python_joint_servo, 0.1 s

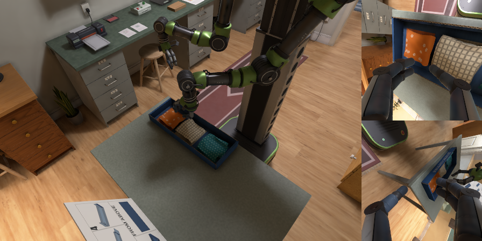R joints 60 -2 107 6 -111 -128, 303 -431 154, 25 70 -67, 23 63 74, 57, tips 0 -38 145, 12 37 146, -12 36 146. L joints -36 24 74 -8 -105 -48, 518 -135 124, 6 -48 -87, -12 87 -48, 30, tips 0 24 146, 12 -23 147, -12 -23 147. Torso joints 754. Base. Camera 996 438 950, -41 -50 -77, -72 69 -7
right.servo_j([1.056, -0.028, 1.876, 0.111, -1.933, -2.242])
right.gripper.move(0.057)
right.move_thumb(0.000, -0.038, 0.145)
right.move_index(0.012, 0.037, 0.146)
right.move_middle(-0.012, 0.036, 0.146)
left.servo_j([-0.621, 0.413, 1.287, -0.141, -1.830, -0.842])
left.gripper.move(0.030)
left.move_thumb(0.000, 0.024, 0.146)
left.move_index(0.012, -0.023, 0.147)
left.move_middle(-0.012, -0.023, 0.147)
torso.move(0.754)
base.move(0.000, 0.000, 0.000)

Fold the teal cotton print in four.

right.servo_j([1.055, -0.029, 1.878, 0.111, -1.933, -2.242])
right.move_thumb(0.000, -0.037, 0.145)
right.move_middle(-0.012, 0.037, 0.146)
left.servo_j([-0.615, 0.403, 1.301, -0.143, -1.833, -0.850])
